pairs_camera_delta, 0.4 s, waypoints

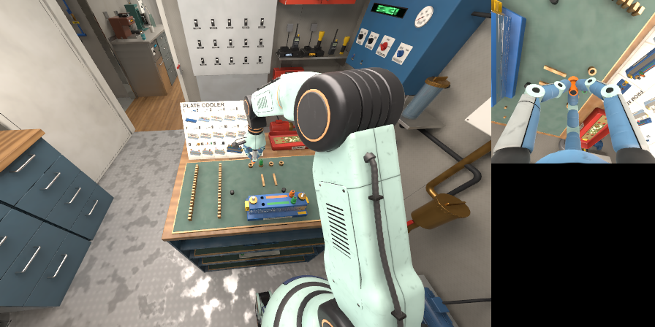R 37 -28 733, 0 65 76, -1 -76 65, 9, tips 0 -12 146, 12 6 146, -11 6 146. Base. Head -5 49. Camera 680, 0 -66 -75

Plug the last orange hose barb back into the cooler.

position x=+17 y=+71 z=-64 rotation rx=-0.6 ry=+4.5 rz=+5.2 grip=-9 thumb thumb_x=+0 thumb_y=+15 thumb_z=-8 index index_x=-17 index_y=-10 index_z=-11 middle middle_x=+19 middle_y=-11 middle_z=-13 | base forward=+0 left=+0 turn_left=+0.0
